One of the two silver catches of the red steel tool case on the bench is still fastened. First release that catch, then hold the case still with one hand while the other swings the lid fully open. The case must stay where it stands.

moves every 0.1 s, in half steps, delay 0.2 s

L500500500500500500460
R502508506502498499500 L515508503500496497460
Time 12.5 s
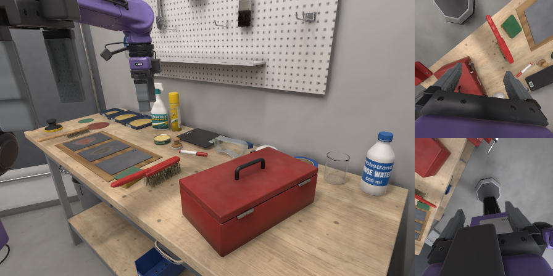C523 R456519314500600500505500400094e425489240 L456546421500600500495500600094e403482356

R508522517502496496500 L538520511502490489460
R516542531504492492500 L570536520503482480460
R524558542506488488500 L597548529502476473460
R528568549506486485500 L615556536503472470480e557522529
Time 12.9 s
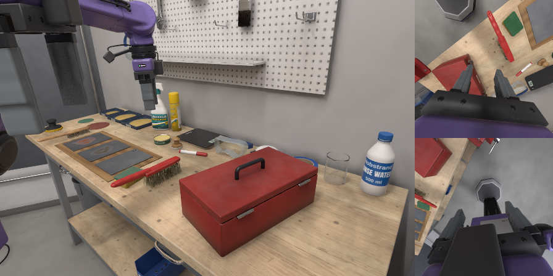C523 R457522316502600501507501400094e427490240 L461548422505600501490499599020e406483357

R527570552508486484500 L622560538503470468500
R527570552508486484500 L622560538505470466500
R524570552508484484500 L621558536506470465500
R526570551508484484500 L617558534506470468500
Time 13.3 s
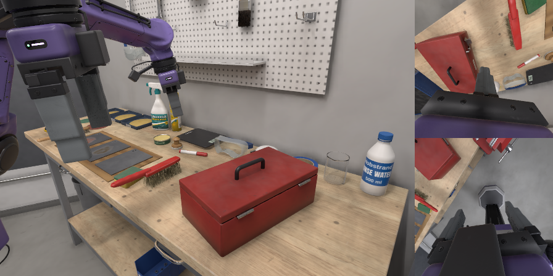C523 R462534325510599505515504401094e432493243 L481558428521598505474501596000e416487363

R524570552508484484500 L612558535504472469500e561542524
R527570552508486484500 L608562536504474472500
R527570552508486484500 L604564534503478475500
R527570552508486484500 L597566532504482479500
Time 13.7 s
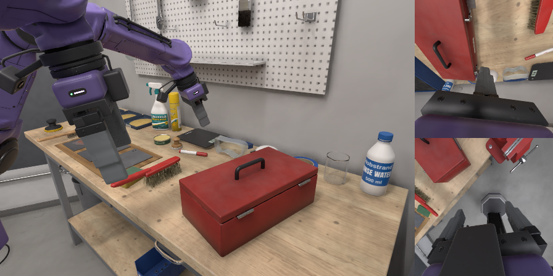C523 R466546334519598511525506403094e437498246 L500569434536592512459505591000e426494368

R526572551506486485500 L589568531504486482500
R526570551505486484500 L577564525503488485500
R526570551505486484500 L564556522503490488500
R521554541505488486500 L545538516
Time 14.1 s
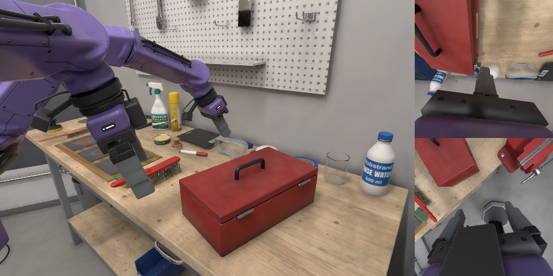C523 R470558343526595516533507406094e442503251 L516580440544588517451508587000e436503374

R513532523
hold
hold
R499500498 L499498498
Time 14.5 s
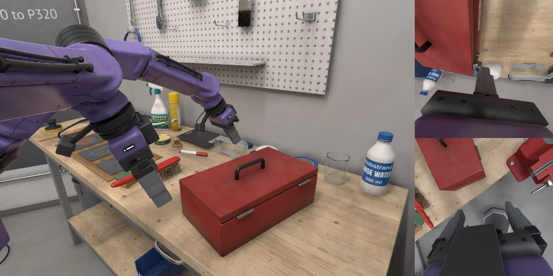C523 R473566348530593519539507408094e444506255 L521585442546586519449509585000e439508376

hold
R503508508500500497500 L506508501
R507520515501498494500e500502513 L511518504
R512536526501494492500e504510522 L518532507
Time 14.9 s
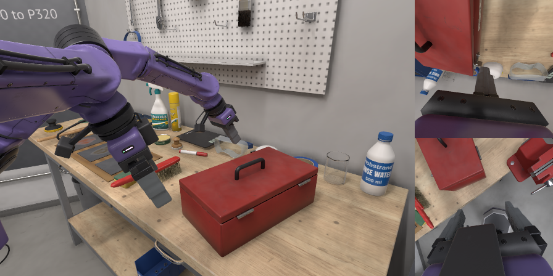C523 R473566348531593520539507408094e444506255 L521585442547586519449509585000e439508377

R517548535503490490500e507518530 L522544509
R520558543503490488500 L527552509
R521562544505490486500 L530556510
R521562544503490485500 L530554510
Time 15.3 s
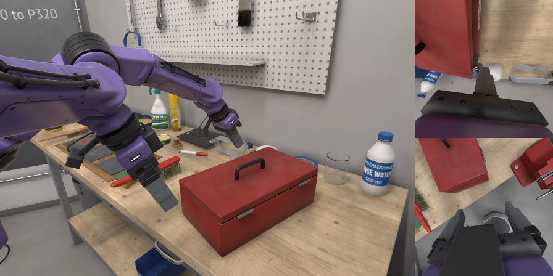C523 R476573354535591522543506410094e445509260 L525592443547586519449509585000e442513379

R521560544503488485500 L528550511e522552519
R521560544503488485500 L527540512e518548517
R521560544503488485500 L525528513499502498500e515546516
R523562543503490485500 L524518515e509538518
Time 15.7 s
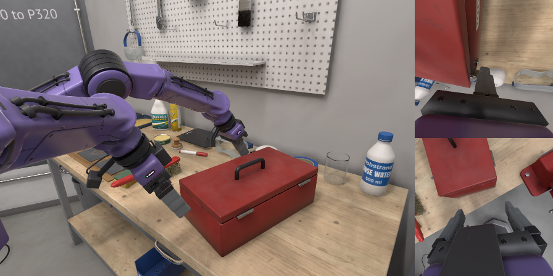C523 R479584362541587526549503413094e446515267 L530601445547586519449509585000e446522383

R523562543505490486500 L521518514
R525558536503490488500 L520520513502500499500
R523550527503492490500 L516524511
R519534515 L512524509
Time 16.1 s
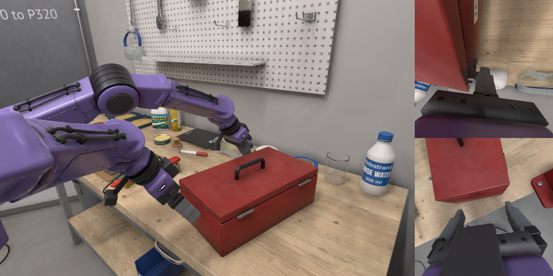C523 R483594369546583531554501416094e446522273 L534604447547586518450509586000e448529386

R510518507 L508522504
L504514502
hold
L496500501494498502500
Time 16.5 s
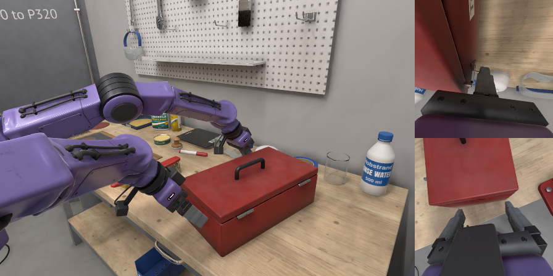C523 R485599371547582532556500417094e447525276 L535608448547586519449509586000e448533387

L488492504488494504500
L476482505478488507500
L468472504469484509519
L462472499463480511500
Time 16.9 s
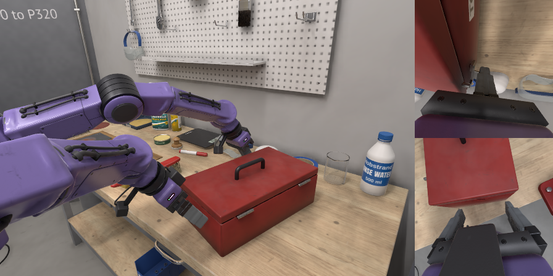C523 R486599371547582532556500417094e447525276 L534607449545588515447513584000e448532389

L460478493460480510500
L462484486458480511500
L464490482458480511500
L464492479458480511500
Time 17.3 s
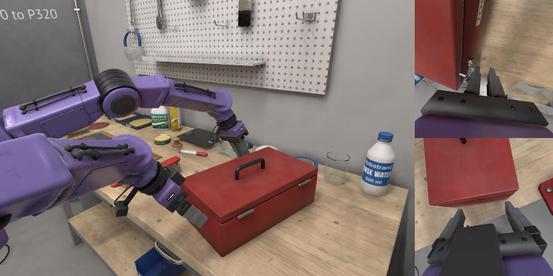C523 R485599371547582532556500417094e447525276 L527603448539592500436527572019e444530395

L463494475460478510500
L462494473460478510500
L464494472458480511500
L464494472458480511500
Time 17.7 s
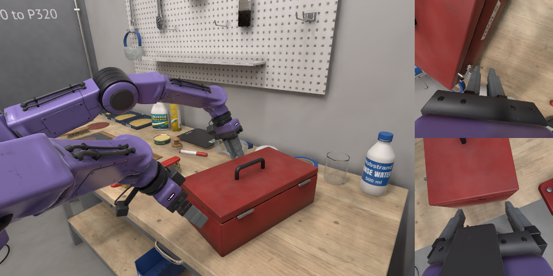C523 R486599371547582532556500417094e447525276 L521602444535592482426539555019e442529400

L465496474458480511500
L467496473458480511500
L465494474458480511500
L467492473460480510500
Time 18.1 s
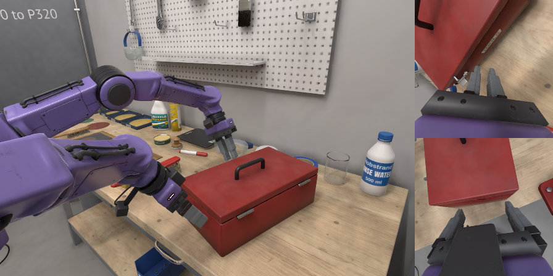C523 R486599371547582532556500417094e447525276 L515601440532588465418545535019e438529405

L467492473460480510500e485496519
L467494473460480510500
L467492473458480511500
L466492475458480511500
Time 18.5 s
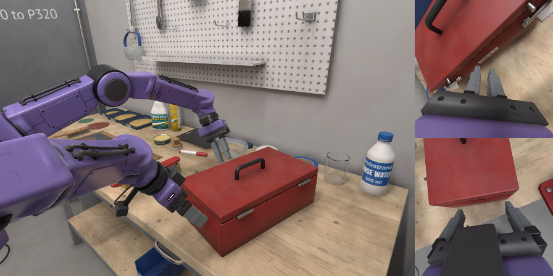C523 R485599371547582532556500417094e447525276 L510600435533579449412545514019e435528408

L466492475458480511500
L466492475460480510500
L468492474460480510500
L468490474460480510500
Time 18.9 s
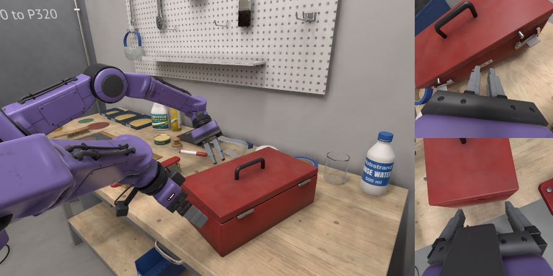C523 R485599371547582532556500417094e447525276 L504599431535567435409540492019e431527412

L466490475460480513500
L466490475458480511500
L466490475458480511500
L463490475460480510500e469490521
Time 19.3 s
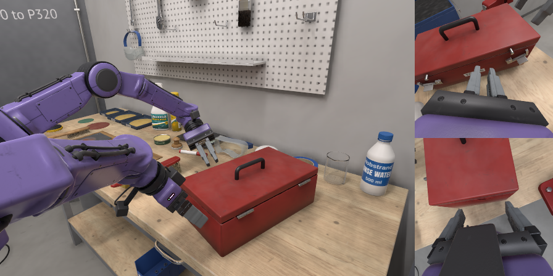C523 R486599371547582532556500417094e447525276 L499597427540553425409530472019e425525417

L462488473460480510500
L458488471460480510500
L453488471460480510500
L455490471463482511500
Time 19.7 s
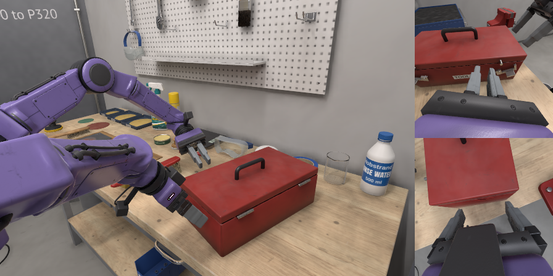C523 R486599371547582532556500417094e447525276 L492595422547537420412516456019e419523420

L459492476467486510500
L471494482478490507500
hold
L496498495496498501500
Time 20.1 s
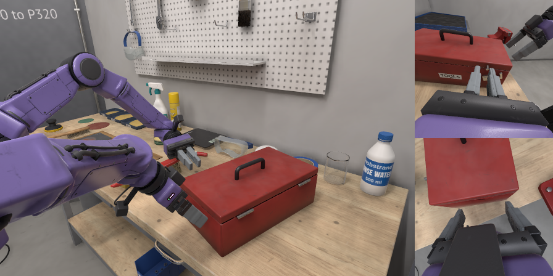C523 R485599371547582532556500417094e447525276 L485594418553524419416501445019e412521423

hold
hold
R500502500 L500500497
R507512502 L506502488
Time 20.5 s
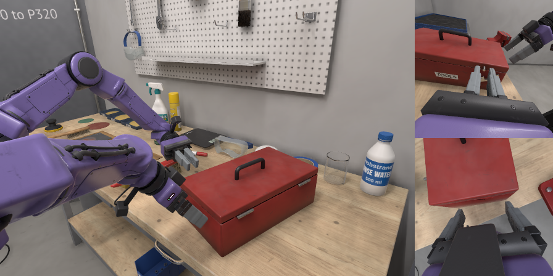C523 R486599371547582532556500417094e447525276 L485594418554522419417500445019e412521423

R515524506e508528507 L513504475
R522536509e512544509 L519508465
R524538509500502500500e510546510 L521508464
R522532509e507540510 L520508470
R515522506e505530506 L515506476
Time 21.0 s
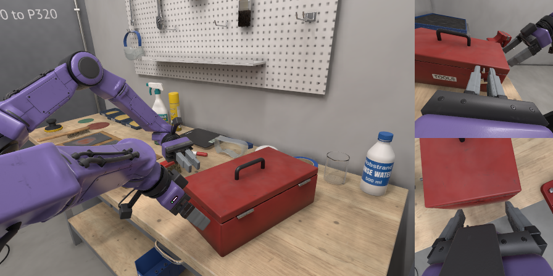C523 R488603372547582532556500417094e448531277 L487595414554522419417500445019e414520422

R499498498 L497498500
R500502500 L493494508
R500500500 L493496510
hold
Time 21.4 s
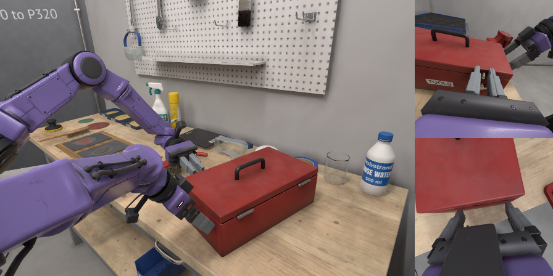C523 R489605373548582532555500417094e448532277 L489595411554522419417500445019e414520422

hold
L500500497
R500500500 L502500493
R501500502 L506502491
